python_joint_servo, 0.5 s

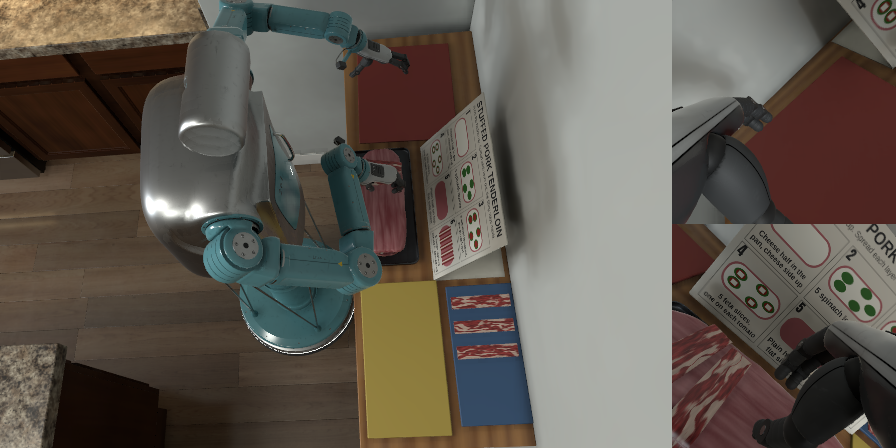R joints 51 6 -88 105 12 -101 94, 363 44 974, 0 1 -100, 100 -8 0, 45, tips 15 17 124, 21 77 125, 4 77 125. L joints -10 61 -2 112 46 -52 20, 405 412 983, 0 0 -100, -100 7 0, 96, tips 15 33 110, 21 -125 110, 4 -127 111. Torso joints 452. Base. Camera 288 -636 2367, -4 39 -92, 99 -11 -9
right.servo_j([0.890, 0.105, -1.542, 1.830, 0.208, -1.771, 1.643])
right.gripper.move(0.045)
right.move_thumb(0.015, 0.017, 0.124)
right.move_index(0.021, 0.077, 0.125)
right.move_middle(0.004, 0.077, 0.125)
left.servo_j([-0.168, 1.069, -0.029, 1.951, 0.811, -0.914, 0.345])
left.gripper.move(0.096)
left.move_thumb(0.015, 0.033, 0.110)
left.move_index(0.021, -0.125, 0.110)
left.move_middle(0.004, -0.127, 0.111)
torso.move(0.452)
base.move(0.000, 0.000, 0.000)

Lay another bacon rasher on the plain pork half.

right.servo_j([0.913, 0.513, -1.508, 2.080, 0.253, -1.625, 1.583])
right.move_thumb(0.015, 0.016, 0.124)
right.move_middle(0.004, 0.078, 0.126)
left.servo_j([-0.168, 1.071, -0.027, 1.954, 0.812, -0.916, 0.347])
left.move_index(0.022, -0.125, 0.111)
left.move_middle(0.004, -0.126, 0.111)
